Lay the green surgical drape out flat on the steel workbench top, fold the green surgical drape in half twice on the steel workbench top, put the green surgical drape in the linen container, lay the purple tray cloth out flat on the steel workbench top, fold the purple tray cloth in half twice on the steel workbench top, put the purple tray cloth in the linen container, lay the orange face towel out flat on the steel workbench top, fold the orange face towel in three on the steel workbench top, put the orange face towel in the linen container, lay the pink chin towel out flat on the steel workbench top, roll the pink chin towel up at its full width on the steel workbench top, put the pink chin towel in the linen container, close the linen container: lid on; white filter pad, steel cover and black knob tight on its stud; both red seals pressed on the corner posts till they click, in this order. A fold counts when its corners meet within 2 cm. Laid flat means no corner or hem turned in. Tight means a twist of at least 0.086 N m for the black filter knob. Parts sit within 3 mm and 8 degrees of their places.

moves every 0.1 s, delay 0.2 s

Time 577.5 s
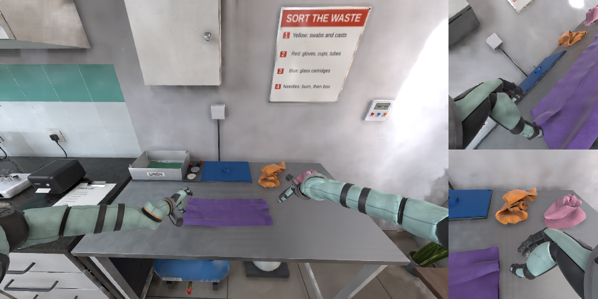C529 R568632370440580506552534578026t513520604i518558605m503559605e614565286 L461632364518590540478543412066t513500605i518421605m503421605e394568289 E501527

L502510500505503501500
L501510500
L501506501
L502501503500501500500
L502498505
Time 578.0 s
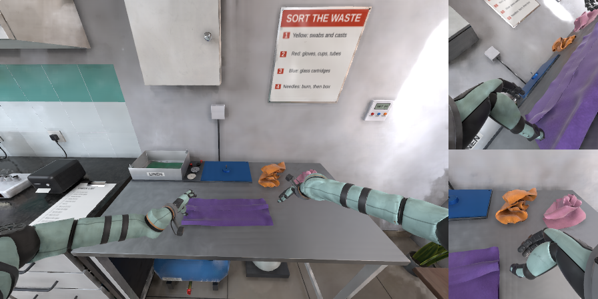C529 R568632370440580506552534578026t513520604i518558605m503559605e614565286 L463638366519585548469552420072t512503604i518418605m503418605e396578288 E501527

L501498506500501500500
L502498507500502500500
L502498509
L502498509500501500500
L502498509500501500500
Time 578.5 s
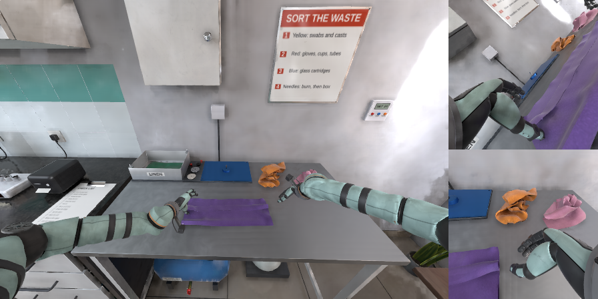C529 R568632370440580506552534578026t513520604i518558605m503559605e614565286 L464638370520585548467552421072t512503604i518418605m503418605e397578289 E501527

L502498509500502500500e507499506
L503498508500502500500e507499506
L503498507501503500500e507501505
L502498506501503500500
L501498503500502500500
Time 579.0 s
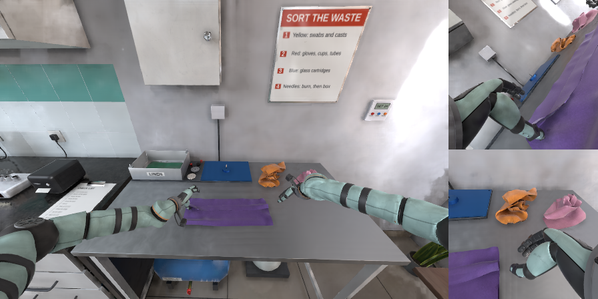C529 R568632370440580506552534578026t513520604i518558605m503559605e614565286 L465638375522586547465552422072t512503604i518418605m503418605e401577292 E501527

hold
hold
L502498503500502500500
L504498507500503500500
L504498507500504500500
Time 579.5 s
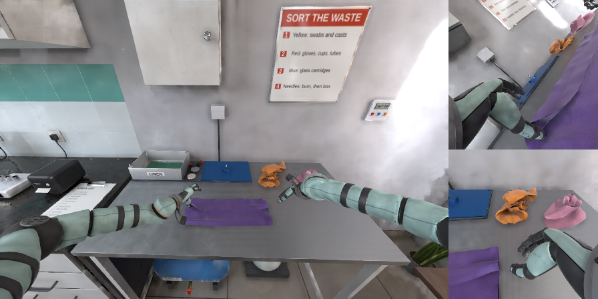C529 R568632370440580506552534578026t513520604i518558605m503559605e614565286 L466638377523585547462552423072t512503604i518418605m503418605e402578293 E501527

L504498506500504499500
L505498505500504499500
L506498504501504500500
L507498503501504500500
L507498502500504500500
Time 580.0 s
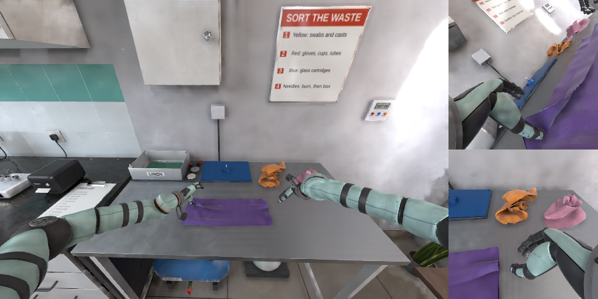C529 R568632370440580506552534578026t513520604i518558605m503559605e614565286 L468638381527585544457552426072t512503604i518418605m503418605e405580294 E501527

L508499501500504500500
L509498501500504500500
L509498500500504500500
L510498499500504500500
L511498498500504500500
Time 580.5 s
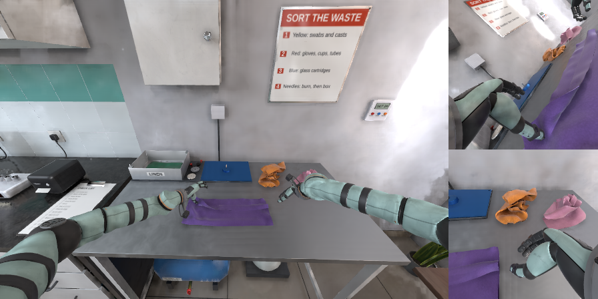C529 R568632370440580506552534578026t513520604i518558605m503559605e614565286 L473638383530585542451552430072t512503604i518418605m503418605e409582295 E501527

L511498498501504500500
L512498498501504500500
L513498498500504500500
L514498499500504500500
L514498498500504500500
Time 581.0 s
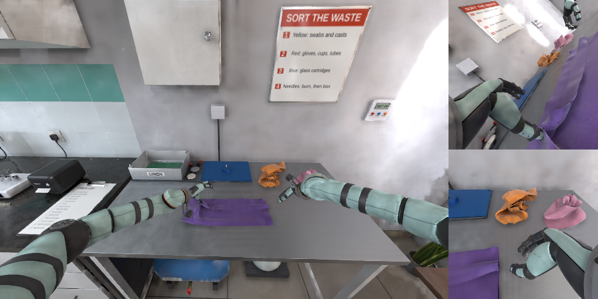C529 R568632370440580506552534578026t513520604i518558605m503559605e614565286 L480638383534585540445552435072t512503604i518418605m503418605e413585296 E501527

L513497498500504500500
L514498498500504500500
L514498498500504500500
L514498498500504500500
L512498498500503500500
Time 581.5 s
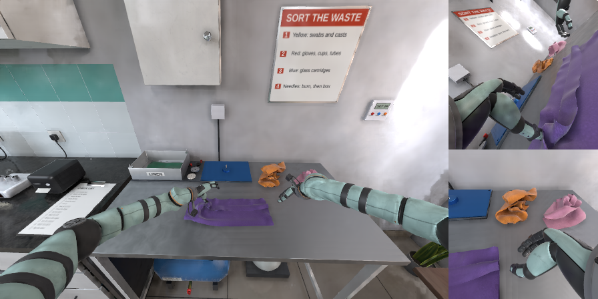C529 R568632370440580506552534578026t513520604i518558605m503559605e614565286 L488638383537585537440552439072t512503604i518418605m503418605e419586298 E501527

L513498498501502500500
L513498499501502500500
L513497499
L512497499500501500500
L512498498
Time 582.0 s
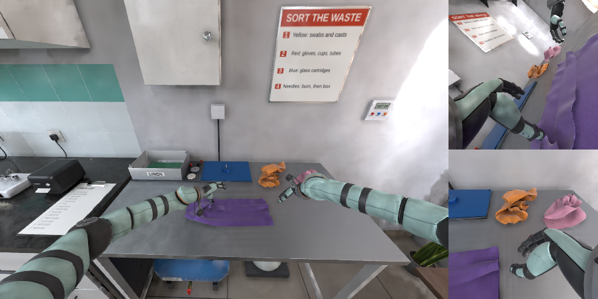C529 R568632370440580506552534578026t513520604i518558605m503559605e614565286 L495638382539585535437552442072t512503604i518418605m503418605e423587299 E501527

L512498498500501500500
L512498499
L513498499500501500500
L513498499
L513498499500501500500
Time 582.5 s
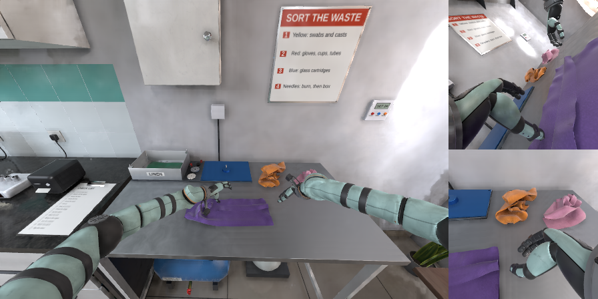C529 R568632370440580506552534578026t513520604i518558605m503559605e614565286 L503638383539585534436552443072t512503604i518418605m503418605e430587301 E501527

L512498499
L509498498
L505497498500501500500
L502497499
hold
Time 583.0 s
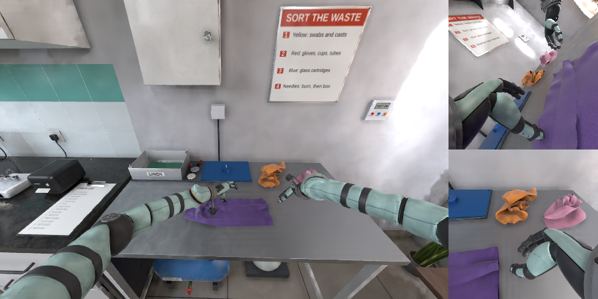C529 R568632370440580506552534578026t513520604i518558605m503559605e614565286 L509638383540586533435552444072t512503604i518418605m503418605e435587302 E501527

hold
hold
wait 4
L497489497500499500500
L494481494499498501500t500499500
L489476491498497502500i500501500
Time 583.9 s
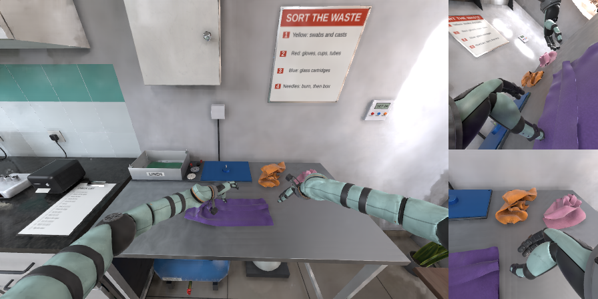C529 R568632370440580506552534578026t513520604i518558605m503559605e614565286 L509637383540586533435552445072t512503604i518418605m503418605e434585303 E501527

L484475488498496503500t500497500i500503500m500503500
L480482486498497502500i500502500m500501500
L478489485498499501500t500492501i500505501m500503500
L476492484498500501500t500496500i500504500m500504500e478482497
L474494483499500501500i500502500m500501500e477484494
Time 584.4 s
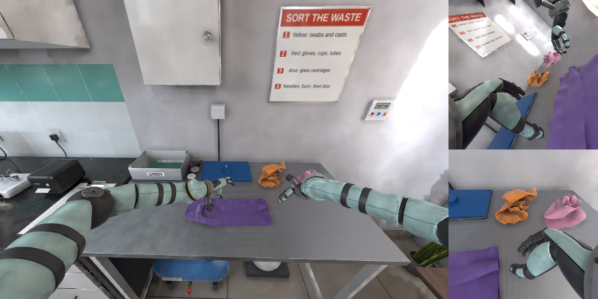C529 R568632370440580506552534578026t513520604i518558605m503559605e614565286 L503627378535587533437548440068t513501605i518420605m503420605e424568306 E501527

L472494483499500501500t500493500i500504500m500503500
L470494483499499501500t500498500i500502500m500504500
L468496482t500497500i500503500m500505500
L466496481499500500500t500498500i500503500m500505500
L464497480499500501500m500505500
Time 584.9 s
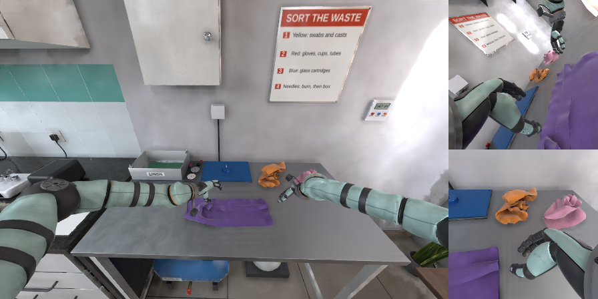C529 R568632370440580506552534578026t513520604i518558605m503559605e614565286 L486625369533589532437546438055t513493605i518426606m503425605e407559300 E501527

L462497480499500501500t500497500i500506500m500505500
L460497479t500497500i500503500m500505500
L458498478499500500500t500495500i500505500m500505500
L456498477499499501500t500497500i500504500m500505500
L457498477t500496500i500505500m500505500
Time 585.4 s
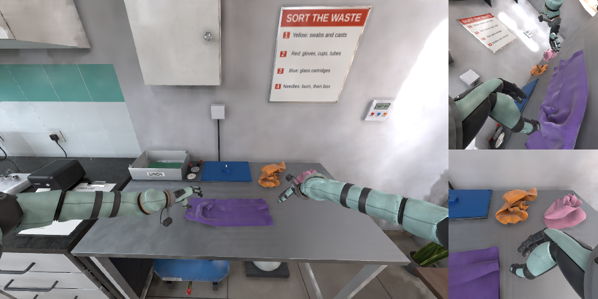C529 R568632370440580506552534578026t513520604i518558605m503559605e614565286 L468623359532589532437545437047t513491605i518431606m503431605e392558289 E501527

L465499481t500497500i500506500m500505500
L475499487t500496500
L488499494t500496500
L497499498t500495499i500504499m500502499
Lt500498500i500501500m500501500
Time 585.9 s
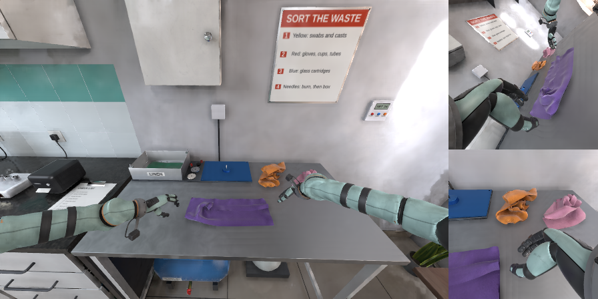C529 R568632370440580506552534578026t513520604i518558605m503559605e614565287 L448623349531590531437544435035t513485605i518438606m503439605e379560272 E501527

hold
Li500499500m500499500
hold
L501499499
hold
L501499499
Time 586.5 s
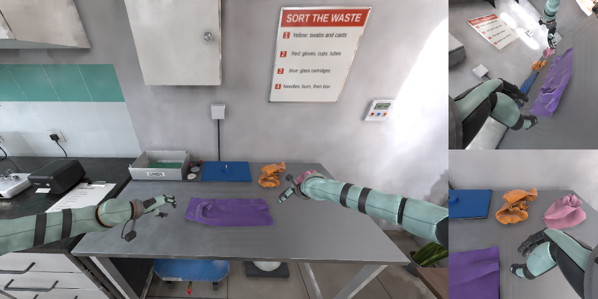C529 R568632370440580506552534578026t513520604i518558605m503559605e614565286 L447623349531590531437544436030t513482605i518440605m503439605e378561271 E501527

hold
hold
R494497497500501497500t500498500i500502500m500502500 L499499496501501499500
R487495497499502494500t500497500i500503500m500503500 L497499493502502498500t500501499i500499500m500499500
R478494496498503491500t500494500i500506500m500506500 L494499488503504496500
R469493495498504488500t500497500i500503500m500502500 L491499484505506494500t500501500i500498500e493544466
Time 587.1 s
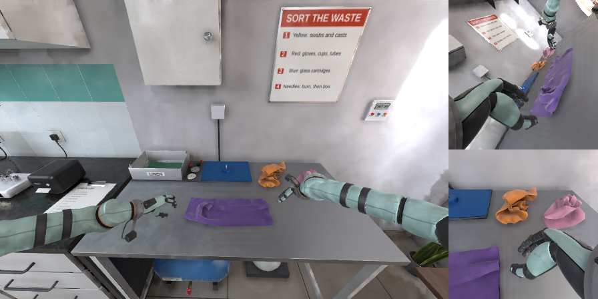C529 R567632370442581506553533578026t513520604i518558605m503559605e614564287 L447624348531590531437544436030t513482605i518440605m503439605e377562270 E501527

R465493494499505487500t500493500i500507500m500506500 L489499481506506493500e495546462
R464495494499505486500t500498500i500502500m500502500 L489500479505506493500t500501500i500498500m500499500e499538465
R464496495498505486500t500493500i500507500m500507500 L493500478505506493500t500501500
R463496495498505486500t500498500i500502500m500502500 L496500478506506494500t500502500i500498500m500498500
R462499495498505487500t500493500i500507500m500506500 L498501476506506494500i500499500
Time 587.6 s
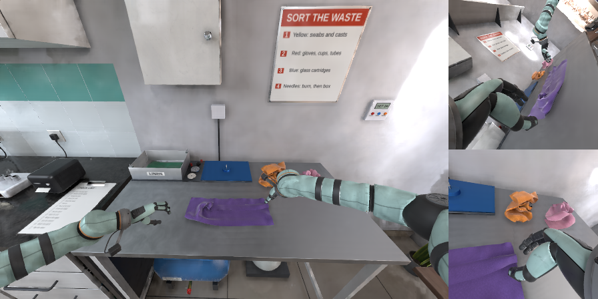C529 R552629368461592508566522572040t513513604i518566605m503566605e603561296 L443623340544583534436555446033t513484605i518438605m503438605e375580253 E501527

R460501495497505488500t500498500i500501500m500501500 L499502474505506494500t500503500i500498500m500497500
R454505493497506489500t500493500i500506500m500507500 L501507468504505494500
R450509492497506490500t500498500i500501500m500502500 L503512464504505494500t500503500i500498500m500498500
R451513493497506491500t500493500i500507500m500507500 L504515463503505494500i500498500m500498500
R456515495497505491500t500498500i500502500m500502500 L505515467503504494500t500502500i500498500m500498500
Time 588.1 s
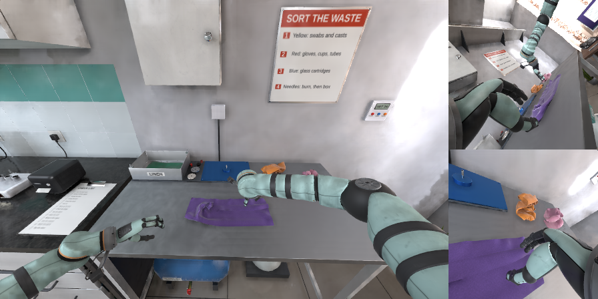C529 R527631364486599505577507563053t512507604i518572605m503572605e569563307 L442626324557573537438568460039t512487604i518435605m503435605e377594233 E501527

R470516496497505493500t500493500i500507500m500507500 L504511477503504495500
R485516497498504494500t500491500i500508500m500509500 L503506488502503496500
R495515498i500508500 L503502495501502498500
R500513499i500505500
R502510499
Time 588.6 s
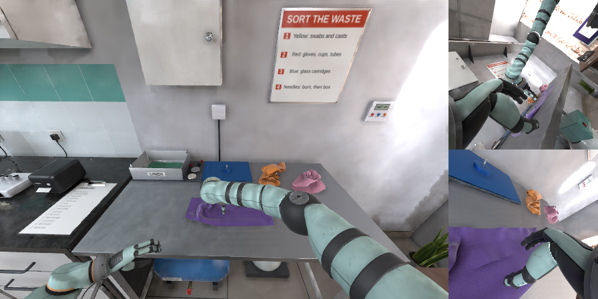C529 R511639363501600500583500556068t512499605i518580606m503580605e545570304 L444633312566566537443575468043t512489604i518433605m503433605e382599225 E501527

R502505499500500500500
R501501499
hold
hold
hold
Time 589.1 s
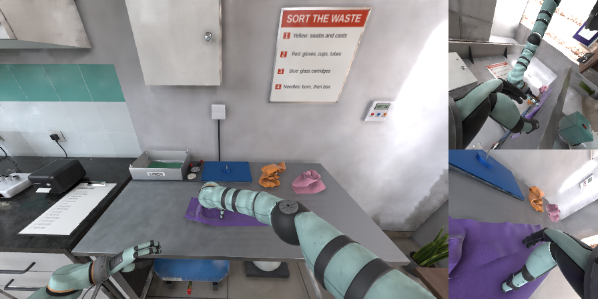C529 R510644363501600500583499556078t512494604i518585606m503584605e541574302 L444633312566566536443575468043t512489604i518433605m503432605e381600225 E501527

hold
hold
hold
R502498498 L502499499
hold
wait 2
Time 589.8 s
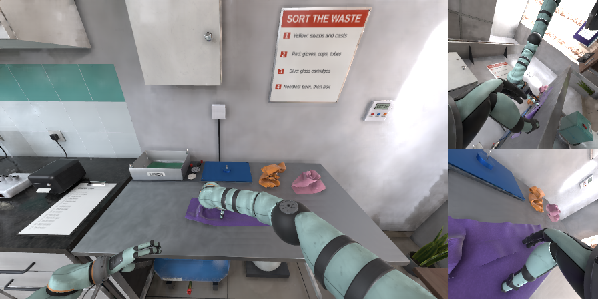C529 R511644362501600500583499556078t512494604i518585606m503584605e542574302 L445633312566566536443575468043t512489604i518433605m503432605e381600225 E501527

R501499499
R501500499
hold
R501500498
R501501498
R502501499
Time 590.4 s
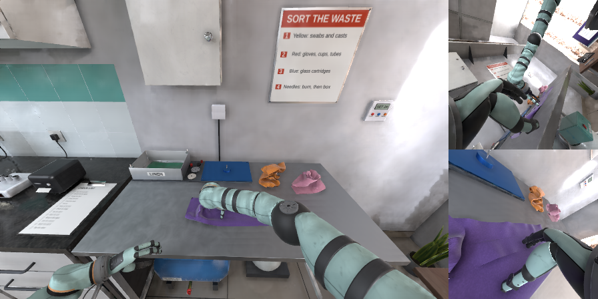C529 R511644363501600500583499556078t512494604i518585606m503584605e541574302 L445633312566566536443575468043t512489604i518433605m503432605e382600225 E501527

hold
Rt501500500
R501501498500499501500m501500500
R501500498500497501500
R501500498500495500500
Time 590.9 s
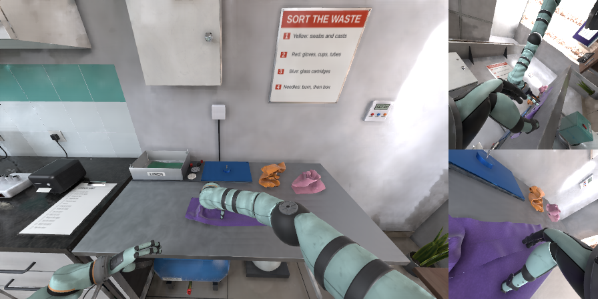C529 R511645363501600500583499556078t512494604i518585606m503585605e541575302 L445633312566566536443575468043t512489604i518433605m503432605e382600225 E501527

R501501498500492500500
R501501498500490501500
R502500497499489501500m500500501
R501500497499488500500t499500500i500499499
R501500498500489500500
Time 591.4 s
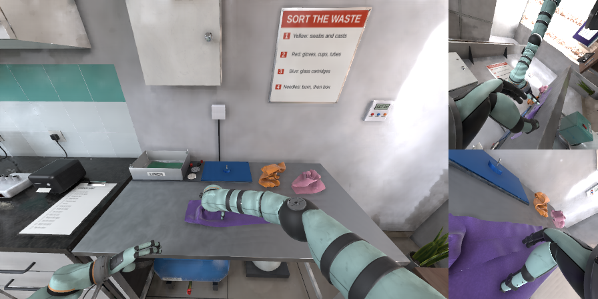C529 R511645363501600501574499567079t514494604i518585605m504585605e546573304 L445633312566566536443575468043t512489604i518433605m503432605e382600225 E501527

R501501498500489501500t499500500
R501501498499489501500t499501500i500501500
R501500498499489500500m501499500
R501501497500489501500t499501500
R502501498500489501500m501498500
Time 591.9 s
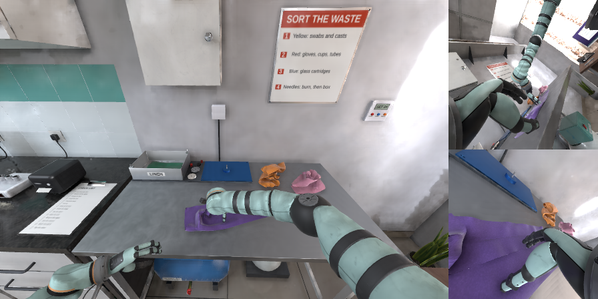C529 R511645362501600501559499581078t513494604i518584605m503586605e553572306 L445633312566566536443575468043t512489604i518433605m503432605e381600225 E501527

R501500498499488501500t499500500
R501500498499488500500
R501501497500489500500t499500500
R501501497500489501500
R501500498499489501500
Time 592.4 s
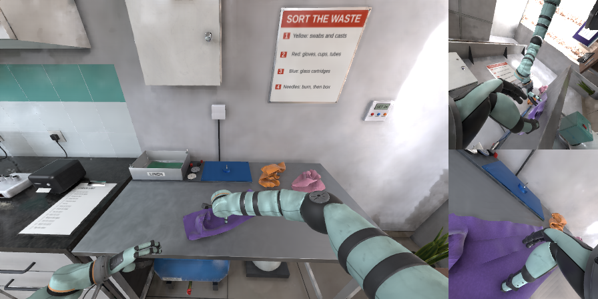C529 R511645362501600501540499592078t513494604i518585605m504584605e559571307 L445633312566566536443575468043t512489604i518433605m503432605e381600225 E501527

R501500498499489501500m500499501
R501501498500489501500
R501501498500489500500
R501501498499489500500
R501501498499489501500
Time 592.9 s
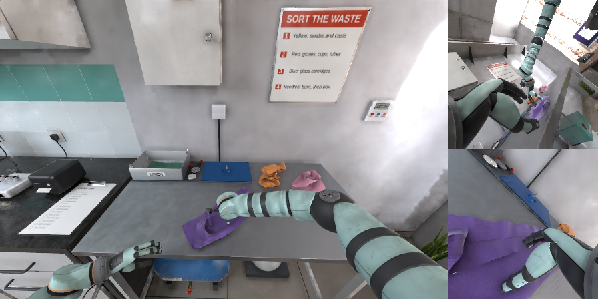C529 R510645362501600502520498598078t512494604i518585605m503584605e565570307 L445633312566566536443575468043t512489604i518433605m503432605e381600225 E501527

R501501498499488501500
R501500498499488500500
R501501498499489500500
R501501498499489501500m501500500
R501500498499489501500
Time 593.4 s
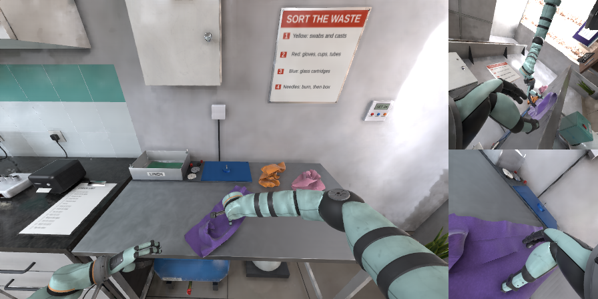C529 R510644362501600501499499600078t512494604i518585605m503584606e570569307 L444633312566566536443575468043t512489604i518433605m503432605e381600225 E501527

R501501498499489501500
R501501498499488500500t500501500
R501500497499488500500
R500501498499489501500
R501501498500489501500
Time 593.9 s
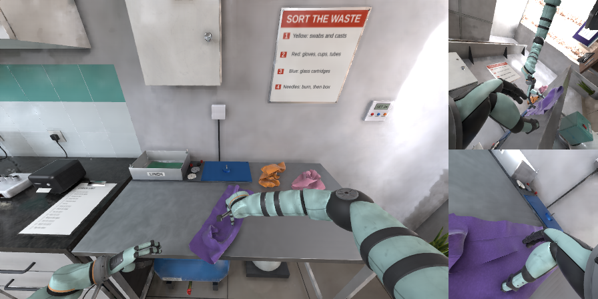C529 R510645362500600501478499598078t512495604i518585605m504585605e574568306 L444633312566566536443575468043t512489604i518433605m503432605e381600225 E501527

R501501498500489500500
R501500498499491500500
R501500498t501501500m500499500
Rt501502500
hold
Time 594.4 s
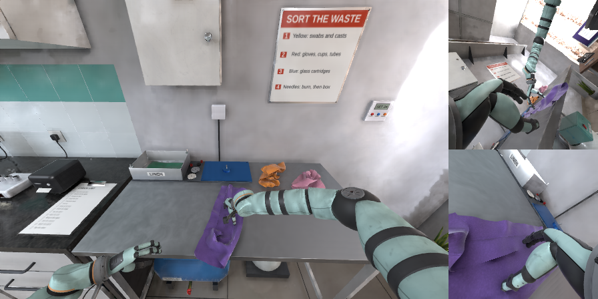C529 R509645361500600501461499592077t513495604i518585605m504585605e576567306 L444633312566566536443575468043t512489604i518433605m503432605e381600225 E501527

Rt501503501m500499501
hold
R501499499499497500500t500502501m500498501
R500498499499492500500
R500499499500490500500t500501500
R501500499500489500500t499498500
R501500498499489500500t499496499
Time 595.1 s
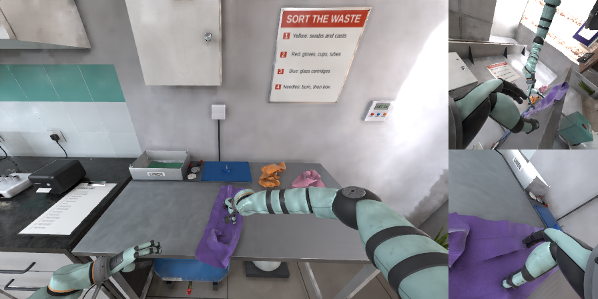C529 R509644361500600500456499590074t513498605i518585605m503584606e577567306 L444633312566566536443575468043t512489604i518433605m503432605e381600225 E501527

R501500497499489500500
R500500496500489500500m501500500
R500501497500489500500
R500500497499489500500
R500500496499489500500
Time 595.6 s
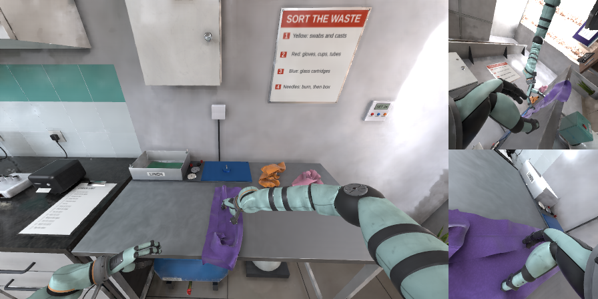C529 R508644361500600501437499577078t513494604i518585605m503584605e577564306 L444633312566566536443575468043t512489604i518433605m503432605e381600225 E501527

R500501495499489500500
R500501495499489500500
R500500495500489500500
R500500495499489500500
R500501495499488500500
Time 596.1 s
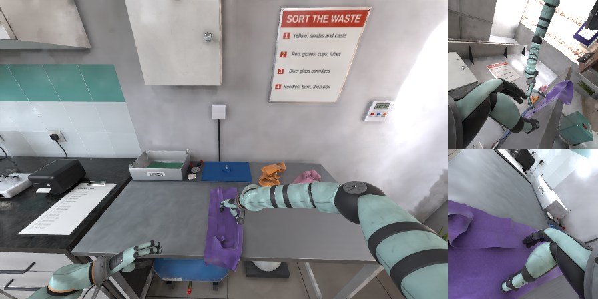C529 R508644360499600501423499564078t513494604i518585605m503585605e577563306 L444633312566566536443575468043t512489604i518433605m503432605e381600225 E501527

R500501495500488500500
R501500494499489500500
R501501495499489500500
R500501495500489500500
R500501494500489499500
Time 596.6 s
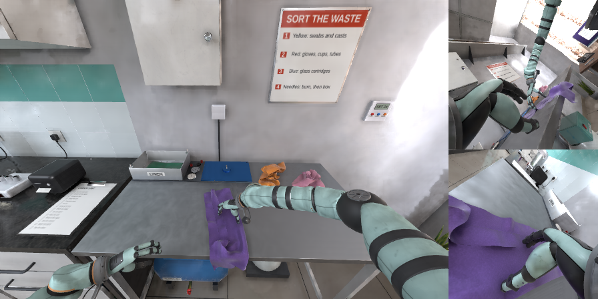C529 R507644358499600500412499547078t513494604i518585605m503585605e579569305 L444633312566566536443575468043t512489604i518433605m503432605e381600225 E501527

R500501494499489499500
R500501494499489500500
R500501494499489500500
R500501494499488500500
R500501494500488499500
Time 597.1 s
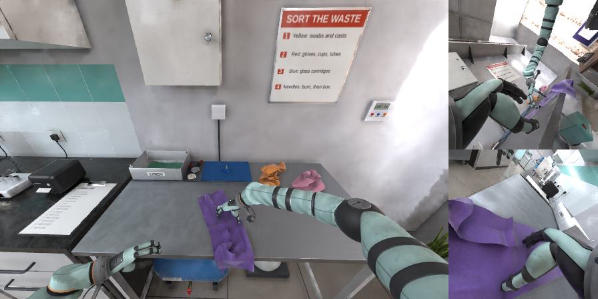C529 R506645356499600500404499527078t513494604i518585605m503585605e580575304 L444633312566566536443575468043t512489604i518433605m503432605e381600225 E501527

R500500494500489499500
R500501494499489500500
R500501493499489500500
R501500493500489499500
R500501493500489499500
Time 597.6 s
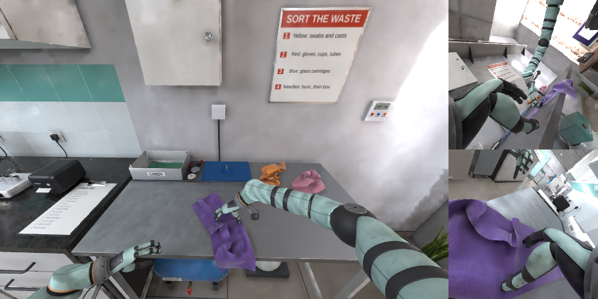C529 R505645353498600500400498506078t513494604i518585605m503584605e577578303 L444633312566566536443575468043t512489604i518433605m503432605e381600225 E501527

R500501492499489500500
R500500492499488500500
R500500492500488499500
R499501492500489499500
R500500492500489499500
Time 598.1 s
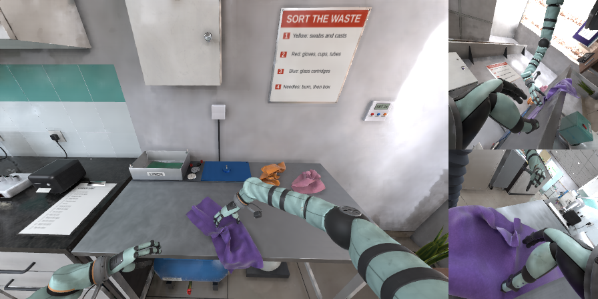C529 R504645350498600499401498485078t512494604i518585605m504584605e574580303 L444633312566566536443575468043t512489604i518433605m503432605e381600225 E501527

R500500491500489500500m500501500
R500500491500489500500t501501500
R500500491500489499500
R500500491500489499500
R500500491499489499500t501500501
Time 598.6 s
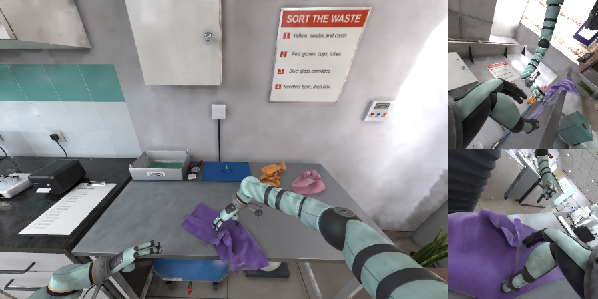C529 R504645346498600500406498465078t512494604i518585605m503584605e571581303 L444633312566566536443575468043t512489604i518433605m503432605e381600225 E501527

R500500492499490500500
R500500494500493500500
R500500495500496499500t500501500
R501500497t500502500
hold
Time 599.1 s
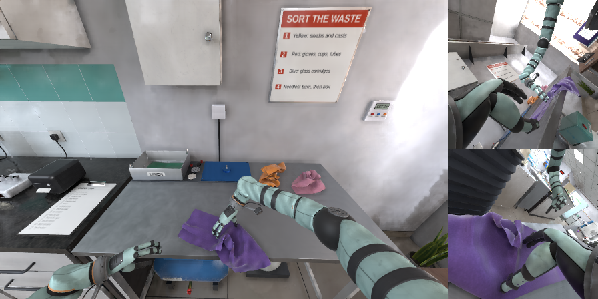C529 R503645342499600499414498449079t513493604i518585605m503585605e568581303 L445633312566566536443575468043t512489604i518433605m503432605e381600225 E501527

Rm501500501
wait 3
Rm500499500
hold
Rt499501500
Rt499502500
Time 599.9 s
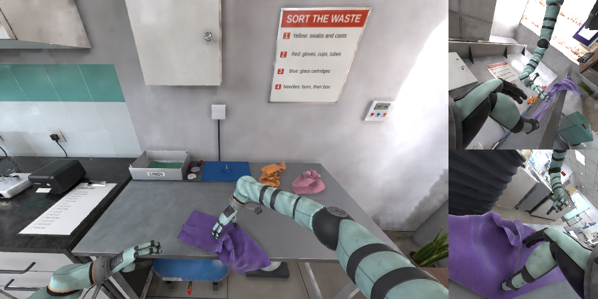C529 R503645342499600499415498448077t513495604i518585605m503585605e568581303 L445633312566566536443575468043t512489604i518433605m503432605e381600225 E501527

Rt500503500
Rt500503501
Rt500503501
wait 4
L503496509499499502500t500498500i500501500
L506494520498497503500t500497500i500503500m500502500
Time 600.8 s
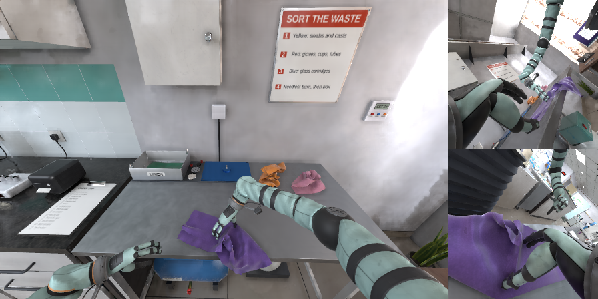C529 R503644342499600499415499448075t513497605i518585605m503585605e567581303 L445633312566566536443575468043t512489604i518433605m503432605e381600225 E501527

L510491532497495504500i500502500m500501500
Rm500499500 L513489540497494506500t501492500i500504500m500502500
Rt501501500 L514490540497493507500t500496500i500504500m500504500
L515493537497493506500t500496500i500504500m500505500
L516496533497495505500t500499500m500505500e504493537
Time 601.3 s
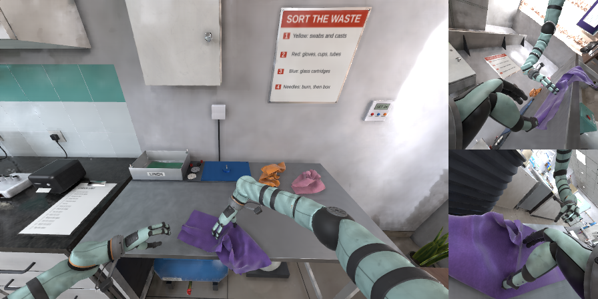C529 R503644342499600499415499448075t513497605i518585605m503585605e567581303 L449630330557573538440568459034t513483605i518437605m503435605e380596242 E501527

L517498530498496503500t500497500i500502500m500499500e508496535
L519499528499496502500t501491498i500506499m500501500e510496534
L521500527499497502500t500499500i500501500e512495534
Rm500498501 L522502526498497503500t500496499i500503499m500504499e514495534
L522504524498497503500t499504501i500498501m500502501e515495532
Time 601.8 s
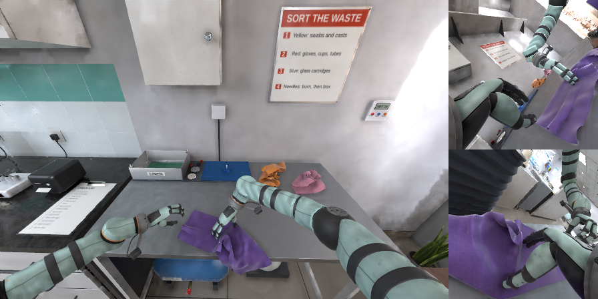C529 R503644342499600499415499448075t513497605i518585605m503585605e568581303 L457629345550577539439563452025t513478604i518442605m503438605e383594257 E501527

L521504522499497502500i500499500m500501500e515495530
L520505520499497502500m500501501e515494528
R501501498500500500500 L517505517498498503500t500501500m500501500e515493525
L514505514498498503500e514493521
L511505510499497502500e511493517
